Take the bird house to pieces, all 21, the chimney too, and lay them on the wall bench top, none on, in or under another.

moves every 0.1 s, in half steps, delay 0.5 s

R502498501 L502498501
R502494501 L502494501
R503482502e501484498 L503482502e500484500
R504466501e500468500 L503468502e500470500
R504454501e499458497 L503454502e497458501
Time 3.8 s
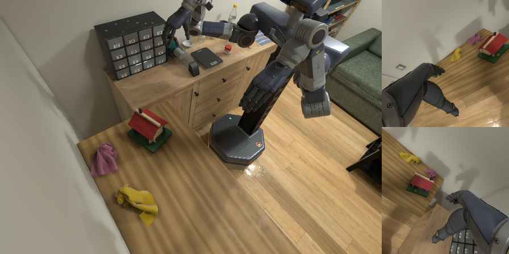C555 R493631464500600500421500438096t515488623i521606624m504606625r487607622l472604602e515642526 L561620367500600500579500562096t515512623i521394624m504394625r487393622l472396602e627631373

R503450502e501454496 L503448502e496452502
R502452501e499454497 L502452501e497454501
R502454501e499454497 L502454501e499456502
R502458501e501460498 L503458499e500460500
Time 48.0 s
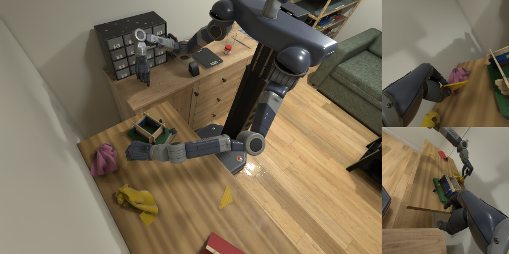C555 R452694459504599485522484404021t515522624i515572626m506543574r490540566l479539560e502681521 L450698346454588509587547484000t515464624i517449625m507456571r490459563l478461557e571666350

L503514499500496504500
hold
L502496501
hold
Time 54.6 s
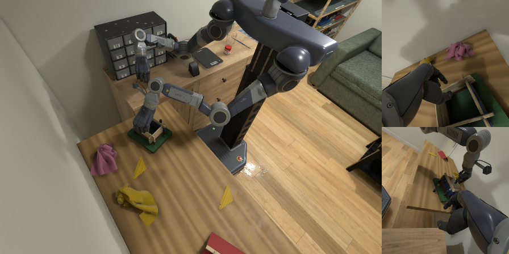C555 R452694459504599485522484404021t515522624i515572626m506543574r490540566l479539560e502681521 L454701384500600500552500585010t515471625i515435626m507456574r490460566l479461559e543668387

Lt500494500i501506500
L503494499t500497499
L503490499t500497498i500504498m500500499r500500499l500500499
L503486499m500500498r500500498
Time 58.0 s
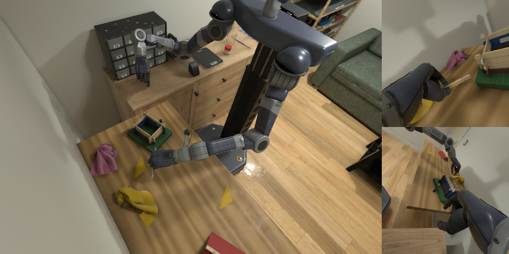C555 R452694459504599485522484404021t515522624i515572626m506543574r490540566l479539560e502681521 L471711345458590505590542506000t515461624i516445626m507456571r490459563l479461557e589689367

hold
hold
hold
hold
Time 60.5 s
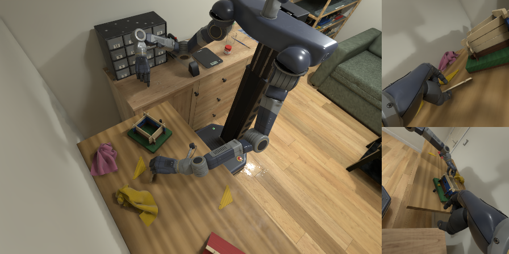C555 R452694459504599485522484404021t515522624i515572626m506543574r490540566l479539560e502681521 L472721345451587510586550490010t515470624i515433626m507456573r490459565l479461559e588690367

L506502501
L512500499t500509502
L514496498
L516492499
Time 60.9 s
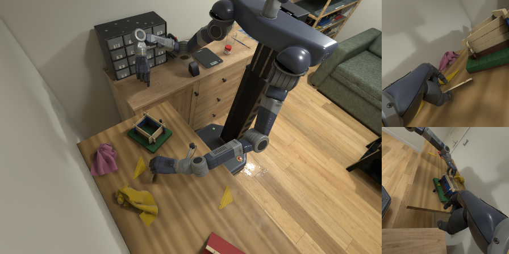C555 R452694459504599485522484404021t515522624i515572626m506543574r490540566l479539560e502681521 L472721345451587510586550490012t515472623i515433626m507456574r490460566l479461559e588689367

L518486500
L514474503502494496500t500502500e516498495
L505460512503480490500t500496500
L497450523505472487500t500494499
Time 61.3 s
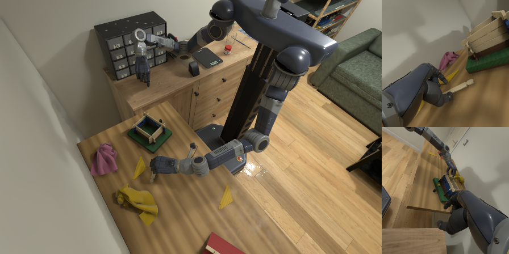C555 R452694459504599485522484404021t515522624i515572626m506543574r490540566l479539560e502681521 L473720344451587510586550490015t516475624i515433626m507456574r490460566l479461559e589690368

L493442535505468487500t500494499
L492442541506468485500
L491448547507468486500
L491456552506468488500
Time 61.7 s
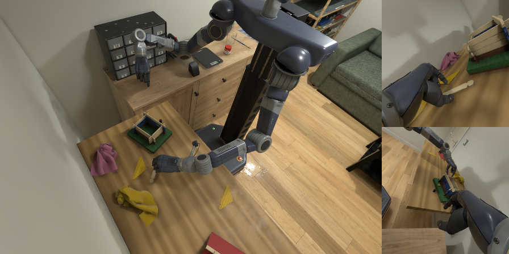C555 R452693459504599485522484404021t515522624i515572626m506543574r490540566l479539560e502681521 L476716345453588509588548494021t515480625i515433626m507456574r490460566l479461559e592690368

L491464556505466487500
L489470560506466485500
L489476564506468485500
L489482564506468485500
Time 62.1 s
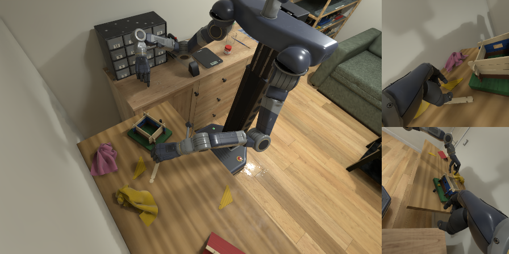C555 R452694459504599485522484404021t515522624i515572626m506543574r490540566l479539560e502681521 L474705352461592502591538516015t515474624i515433626m507456574r490460566l479461559e591691369

L488484566505468487500
L488486566505468487500
L488488566506468485500
L488488566506468485500
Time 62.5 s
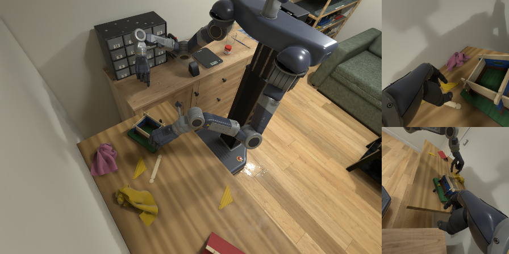C555 R452694459504599485522484404021t515522624i515572626m506543574r490540566l479539560e502681521 L472698365472596498588527540014t515474624i515433626m507456574r490460566l479461559e582690372

L488490566506468485500e427458532
L489494564506468485500e431456536
L490500558506470485500
L494504546506474489500
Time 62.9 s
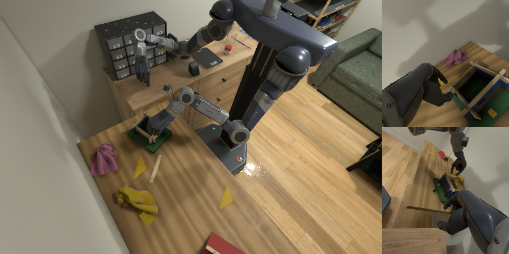C555 R452694459504599485522484404021t515522624i515572626m506543574r490540566l479539560e502681521 L469695380483598496577516562014t515474624i515433626m507456574r490460566l479461559e568686376

L498510530504484493500
L501510516502492496500
hold
hold
